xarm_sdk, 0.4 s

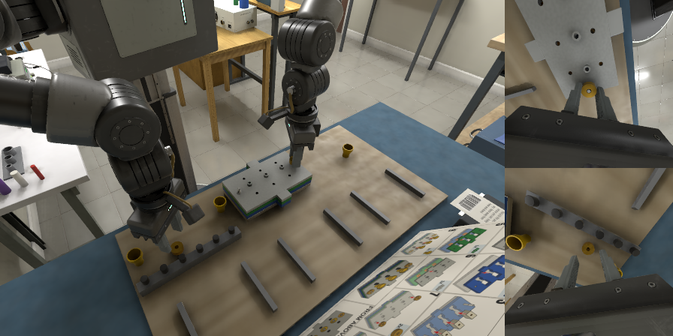R 473 -234 68, 0 0 -100, 51 -86 0, 40. L 499 115 76, 0 0 -100, -78 63 0, 26. Camera 799 -312 554, -52 48 -71, 68 73 -1
right.set_servo_cartesian([473.2, -234.0, 67.7, 180.0, -0.1, 30.4])
right.set_gripper_position(306)
left.set_servo_cartesian([498.8, 115.4, 75.6, 179.9, 0.2, -128.8])
left.set_gripper_position(202)

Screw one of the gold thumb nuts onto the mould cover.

right.set_servo_cartesian([473.6, -234.0, 67.8, 180.0, -0.1, 30.4])
left.set_servo_cartesian([499.7, 114.3, 74.2, 179.9, 0.1, -159.2])
left.set_gripper_position(3)
